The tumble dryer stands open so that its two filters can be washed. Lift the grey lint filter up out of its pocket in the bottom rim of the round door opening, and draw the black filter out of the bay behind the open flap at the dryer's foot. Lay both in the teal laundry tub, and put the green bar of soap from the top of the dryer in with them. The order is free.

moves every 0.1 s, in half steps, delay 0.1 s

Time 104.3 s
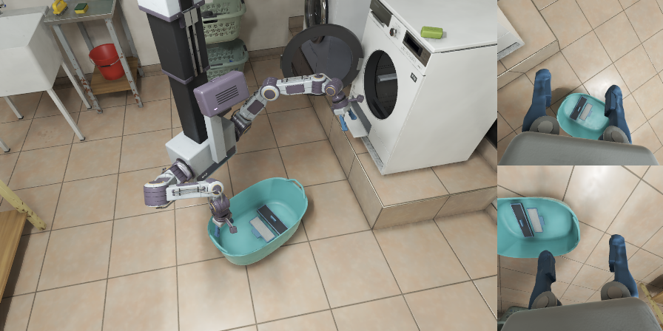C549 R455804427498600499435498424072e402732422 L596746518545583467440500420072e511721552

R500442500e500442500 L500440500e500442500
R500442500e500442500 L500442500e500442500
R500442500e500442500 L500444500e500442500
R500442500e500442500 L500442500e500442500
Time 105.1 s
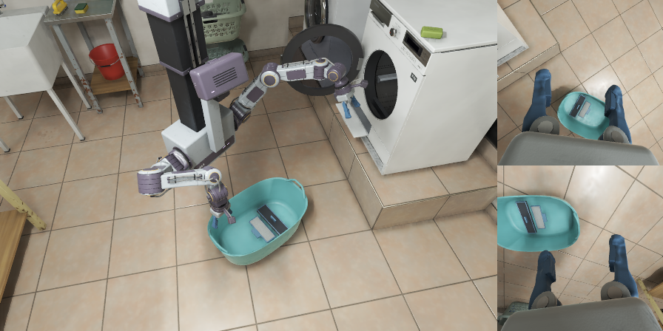C549 R455786427498600499435498424072e402714422 L596728518545583467440500420072e511703552

R500450500e502446498 L500448500e498442500
R500458500e504450496 L500458500e498444500
R500470500e504464496 L500470500e498456500
hold
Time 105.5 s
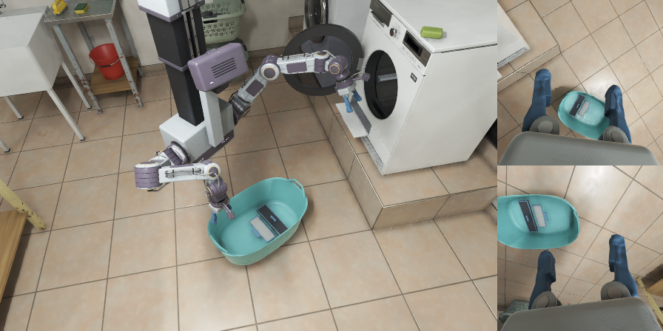C549 R455779427498600499435498424072e402705422 L595721518544583467440500420072e510694552

hold
hold
hold
hold
R500492500 L500492500
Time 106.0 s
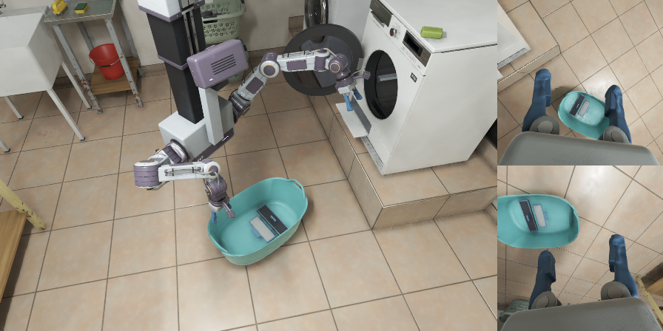C549 R455777427498600499435498424072e403703421 L596719518545583467440500420072e510690552

R500484500e500484500 L500484500e500486500
R500472500e500470500 L500472500e500472500
R500458500e500456500 L500458500e500456500
R500448500e500448500 L500446500e500448500
